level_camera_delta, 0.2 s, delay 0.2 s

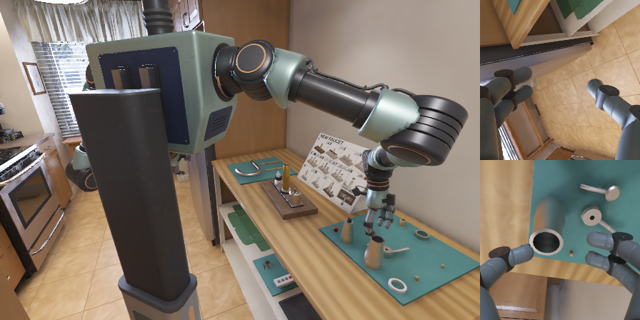R 422 504 608, 10 98 -14, 80 0 59, 52, tips 0 -35 132, 12 34 134, -12 34 133. L -313 463 1125, 17 72 68, -22 70 -68, 60, tips 0 39 145, 12 -38 147, -12 -38 146. Base. Camera 1498, -2 37 93, 100 5 0

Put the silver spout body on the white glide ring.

R493514479500504500501t500500501i500500500m500500500 L500500500t500500500i500500500m500500500 B500500500
